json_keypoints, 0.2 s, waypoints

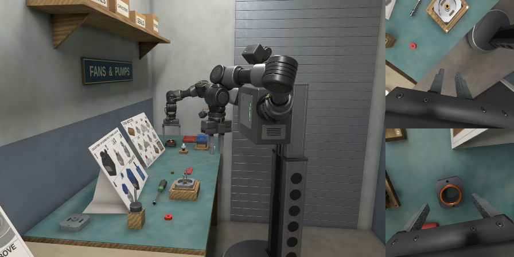R 505 -648 883, 0 0 -100, 99 -12 0, 102. L 367 418 1042, 0 0 -100, -95 -31 0, 27. Base. Camera 573 1539 1344, -10 -98 -19, -99 10 0
{"right": {"points": [504.8, -648.0, 1002.5, 445.0, -641.0, 882.2, 565.8, -655.4, 882.8]}, "left": {"points": [366.8, 417.9, 1161.9, 344.4, 410.4, 1041.9, 389.0, 425.1, 1041.9]}, "base": [0.0, 0.0, 0.000]}

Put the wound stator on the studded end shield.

{"right": {"points": [506.2, -646.5, 994.3, 446.4, -639.5, 874.1, 567.1, -653.9, 874.6]}, "left": {"points": [366.7, 418.0, 1161.9, 344.5, 410.4, 1041.9, 389.0, 425.2, 1041.9]}}
